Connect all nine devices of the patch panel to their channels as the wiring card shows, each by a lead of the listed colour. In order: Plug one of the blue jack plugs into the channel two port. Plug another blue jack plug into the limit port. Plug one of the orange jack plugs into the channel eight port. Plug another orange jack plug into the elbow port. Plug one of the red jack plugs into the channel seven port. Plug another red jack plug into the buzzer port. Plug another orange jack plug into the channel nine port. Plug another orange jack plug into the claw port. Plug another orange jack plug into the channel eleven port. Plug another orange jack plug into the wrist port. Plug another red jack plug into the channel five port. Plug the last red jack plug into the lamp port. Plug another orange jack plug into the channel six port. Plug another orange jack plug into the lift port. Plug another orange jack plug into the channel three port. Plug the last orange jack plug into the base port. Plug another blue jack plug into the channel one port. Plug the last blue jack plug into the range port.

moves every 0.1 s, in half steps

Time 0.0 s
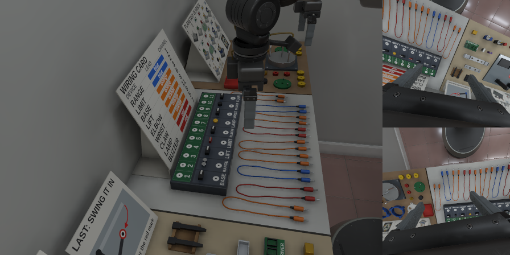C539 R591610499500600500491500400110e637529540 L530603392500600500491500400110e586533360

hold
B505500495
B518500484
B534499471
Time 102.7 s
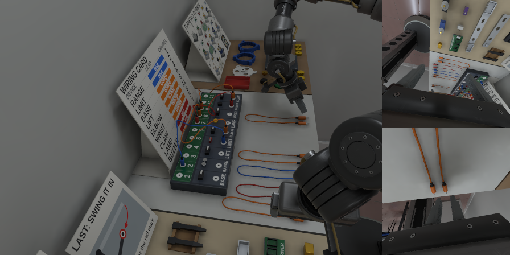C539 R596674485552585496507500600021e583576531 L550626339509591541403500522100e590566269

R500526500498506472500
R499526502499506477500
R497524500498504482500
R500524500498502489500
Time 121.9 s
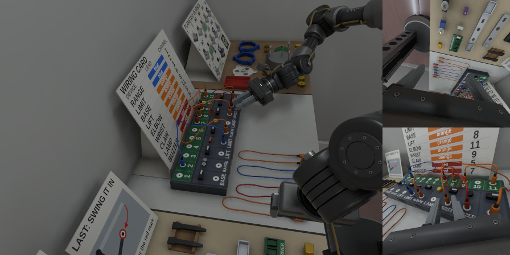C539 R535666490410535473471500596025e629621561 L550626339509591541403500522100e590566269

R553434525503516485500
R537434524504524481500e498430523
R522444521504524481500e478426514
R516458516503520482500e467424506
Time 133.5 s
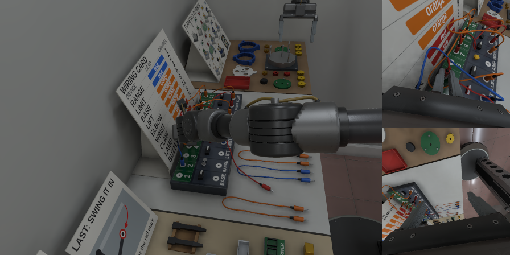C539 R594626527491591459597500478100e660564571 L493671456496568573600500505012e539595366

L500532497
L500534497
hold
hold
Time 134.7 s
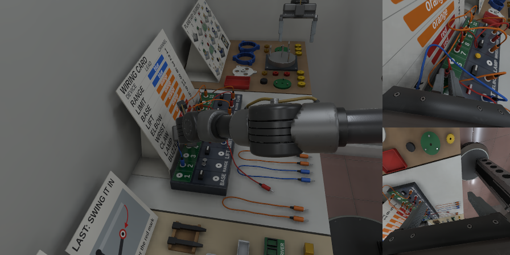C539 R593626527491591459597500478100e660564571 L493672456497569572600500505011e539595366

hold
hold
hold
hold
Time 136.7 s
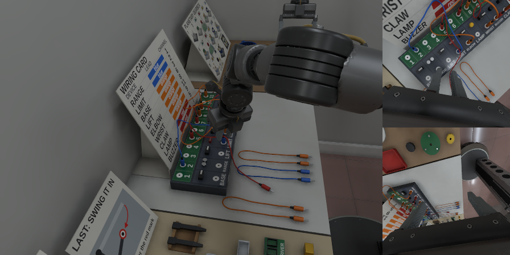C539 R593627527491591459597500478100e660564571 L520649425487595529591500542022e543555350

L558512470473474486500
L561518470473476486500
L561524470473476483500
L561530472474476481500
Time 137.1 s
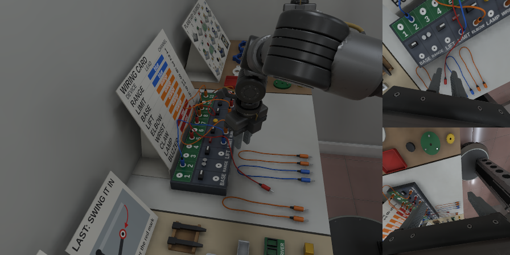C539 R593627527491591459597500478100e660564571 L532653418494599508581500558022e544553358

L561534472474476481500
L561540472477476481500e498520540
L562544471478476479500
L561548472478478479500
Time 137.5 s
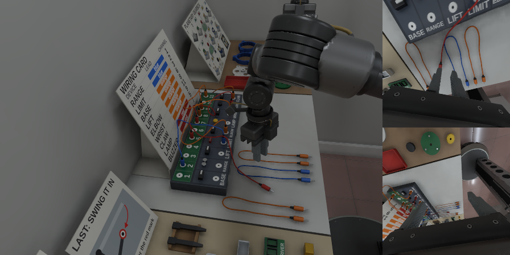C539 R593627527491591459597500478100e660564571 L545662413509599492570500572022e543557366

L555548475481480482500
L544540482486484485500
L531528488491488489500
L517516493496494492500
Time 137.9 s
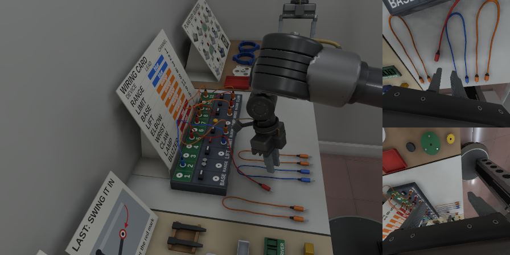C539 R593627527491591459597500478100e660564571 L554670409520597484562500579022e541565369

L505506496498498496500
hold
L500500500
hold
hold
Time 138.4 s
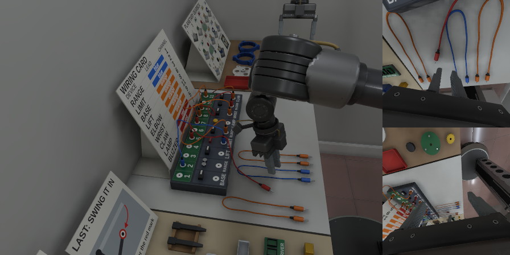C539 R593627527491591459597500478100e660564571 L554670409521597484562500579022e541566370

L495506497496502495500
L490514493491504489500
L485522490486506482500
L482526487481506479500
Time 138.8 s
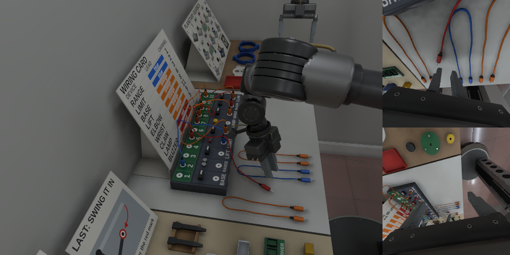C539 R593627527491591459597500478100e660564571 L552673407529592476564500577022e541569374

L480528486477506477500
L480526486479508478500e516556568
L484524488482506480500e518554564
L488522489487504484500
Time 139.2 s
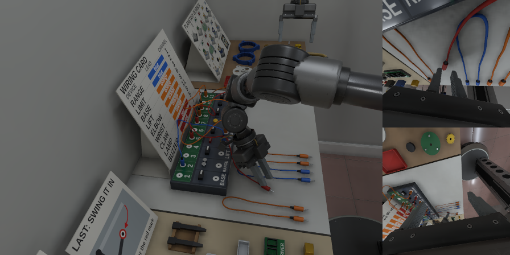C539 R593627527491591459597500478100e660564571 L548679405542582462567500574022e545579388

L492524494491504491500
L495526497495502497500
L500518497
hold
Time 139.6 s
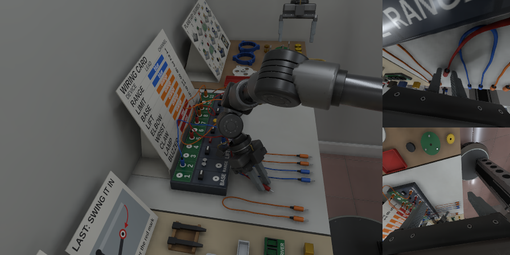C539 R593627527491591459597500478100e660564571 L547683404544580459568500573022e547585394

hold
L500500500
hold
L500500500500500500478
L500500500
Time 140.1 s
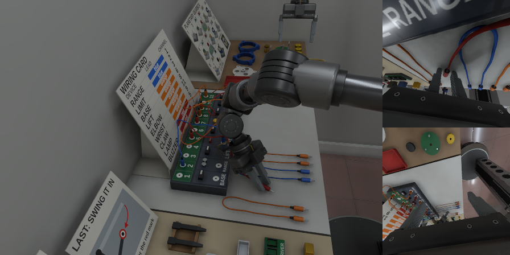C539 R593627527491591459597500478100e660564571 L547683404544580459568500573022e547585394

hold
hold
hold
hold
L500488500503500502500
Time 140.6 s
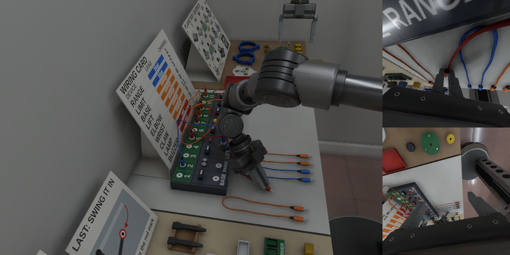C539 R593627527491591459597500478100e660564571 L547683404544580459568500573012e547585394

L498464503509500509500
L496446512514500515500
L495438524519500521500
L494444540524500525500
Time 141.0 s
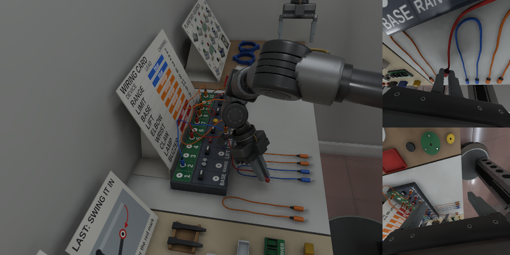C539 R593627527491591459597500478100e660564571 L546673407535587467568500573012e544574384

L491454557528500527500
L489462568526500528500
L489466571526500528500
L492468570528500530500
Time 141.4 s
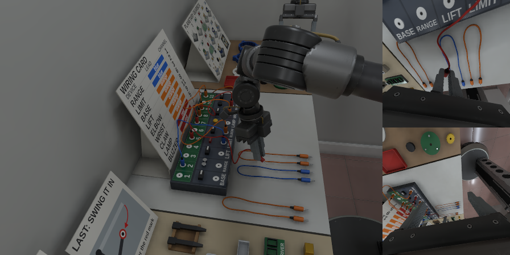C539 R593627527491591459597500478100e660564571 L544665420516597484568501573012e544565378

L490468569529498528500
L490472569529498528500
L490478569526500528500
L489482571526500528500
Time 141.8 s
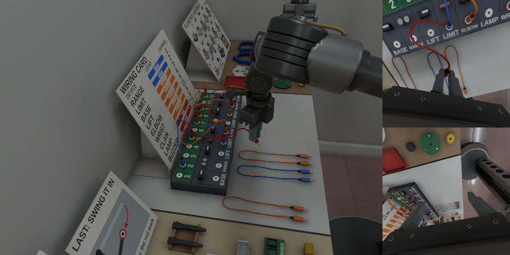C539 R593626527491591459597500478100e660564571 L542659434495600504568500574012e544561377

L489484571528500530500
L490488569528500530500e507494517
L490490569528500530500
L490490569528500530500
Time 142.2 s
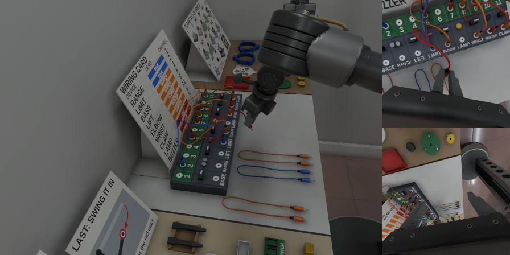C539 R593627527491591459597500478100e660564571 L540656450474594524567500574012e546560382

L491494567526500528500
L491496567526500528500
L491498567528500530500
L493500566528500530500
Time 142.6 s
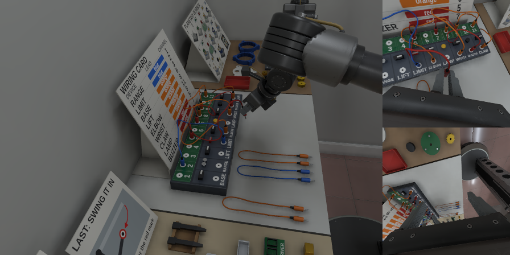C539 R593627527491591459597500478100e660564571 L538655464456580540567500574012e547564389

L492500563526500528500
L492502553520500524500
L495502538514500518500
L498500523511500513500
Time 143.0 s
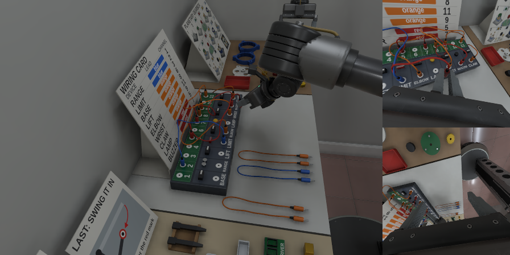C539 R593627527491591459597500478100e660564571 L536655475443565551567500574012e549571396

L499498512
hold
hold
hold
hold
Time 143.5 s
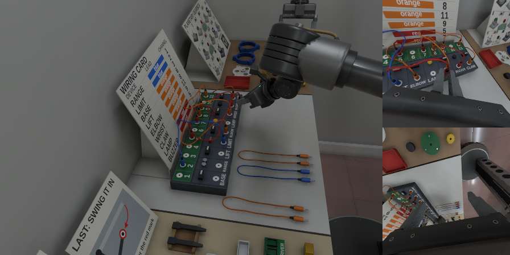C539 R593627527491591459597500478100e660564571 L536655477442562553567500574012e550572397

L476508493e492502487
L454516489502500501500e487504474
L446532486e480526466
L455546488e478552462
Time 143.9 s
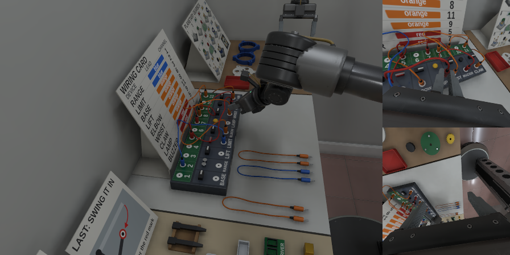C539 R593627527491591459597500478100e660564571 L527660475441561553567500574012e547574393

L474548491e484556471
L491544496e493540493
Re499504502 L500530500e500524503
L502518501
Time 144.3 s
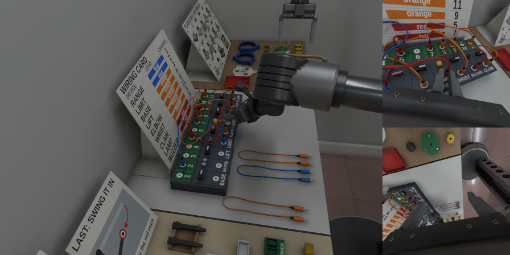C539 R593627527491591459597500478100e660564571 L525668474441561553567500574012e545583390

L501516498
L500514500
L501522498
L500524500e497528493
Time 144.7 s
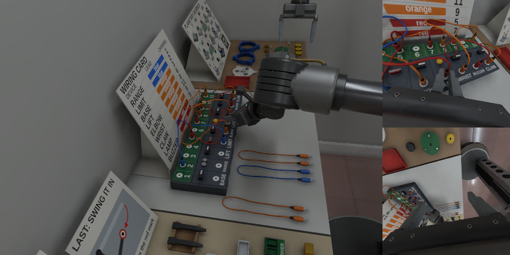C539 R593626527491591459597500478100e660565571 L525670474441560554567500574012e545586390

L500528500e494532491
L501532498e494532491
L501532498e498524496
hold
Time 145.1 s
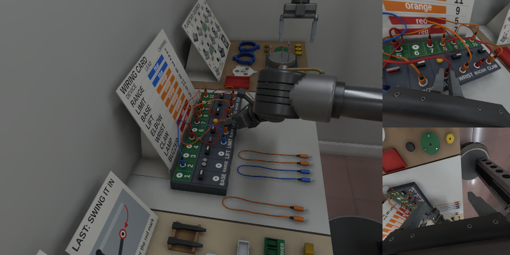C539 R594626527491591459597500478100e660565571 L525672474440559554567500574012e545591388

hold
L500510500
L500500500
L500498500
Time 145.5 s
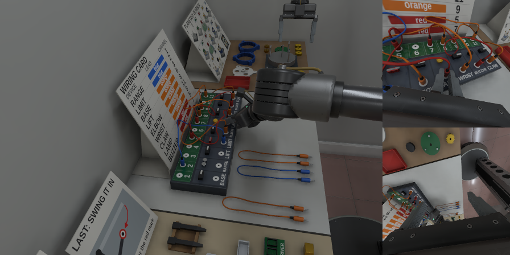C539 R593627527491591459597500478100e660565571 L525672474441561553567500574012e545590388

hold
L500498500
hold
hold
L500502500
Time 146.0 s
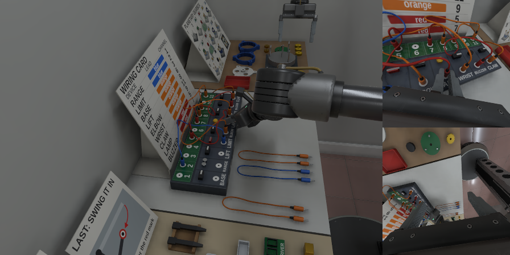C539 R593627527491591459597500478100e660565571 L525672474441561553567500574012e545590388

L500508500500500500513
hold
hold
hold
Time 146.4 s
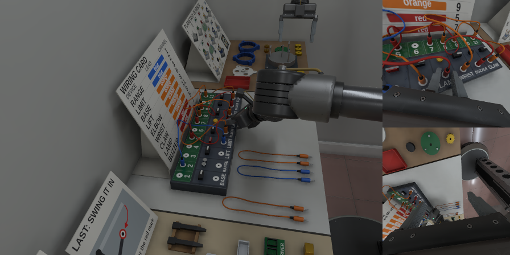C539 R593627527491591459597500478100e660565571 L525673474441561553567500574025e545591388

L501496498
L511476488
L523454477
L536438467498500499500
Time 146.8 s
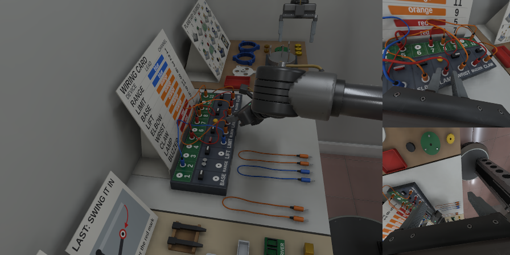C539 R593627527491591459597500478100e660565571 L529667471442561553567500574025e544588386

L542434461496498495500e495448489
L547434462489494487500
L547434465482490480500
L544438465479486475500
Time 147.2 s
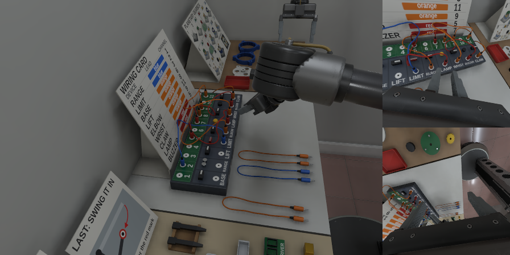C539 R593627527491591459597500478100e660565571 L538653464446571545564499577025e544575386

L543446467477484474497
L543460467476484471500e527424521
L544474465476486471500e527426517
L546488466478486469500e525438513
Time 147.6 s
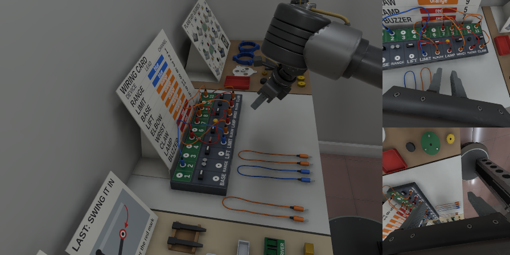C539 R593627527491591459597500478100e660565571 L547645457458586528555500583022e549560390

L548500468480486469500e521458512
L548510468480486469500e510480507
L548518468480486469500e503502507
L548526468483486468500e494518501
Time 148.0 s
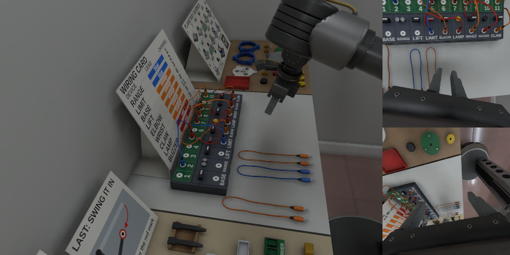C539 R593627527491591459597500478100e660565571 L557648450476596512546500589022e551555391

L548530468484486467500
L546532469484486467500
L546536469486486468500
L548540470486486468500
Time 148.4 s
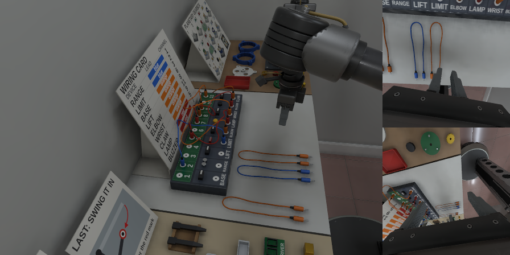C539 R593627527491591459597500478100e660565571 L567655444499600501537500593022e549562390

L548542470487486466500
L547542472487486466500
L547542472489486467500
L547542472490486469500
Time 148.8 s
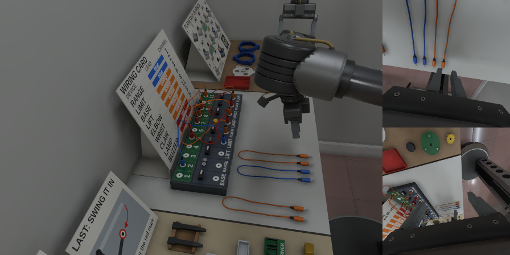C539 R593627527491591459597500478100e660565571 L578664438523597493527500596022e545573388

L542536476494488471500
L531528480495492477500
L522520486496494482500
L512510494
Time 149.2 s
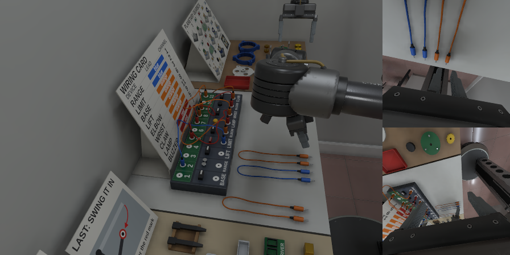C539 R593627527491591459597500478100e660565571 L584670434539592492521500598022e543583384

L506504499500498497500
L503500500
hold
hold
hold
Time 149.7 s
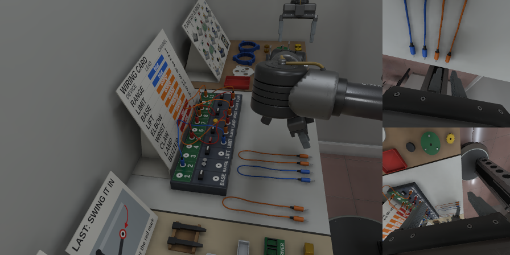C539 R593627527491591459597500478100e660565571 L584670434539592492521500598022e543584384

L500506500499500494500
L500514500498500486500
L498522499495502479500
L497526500494502474500
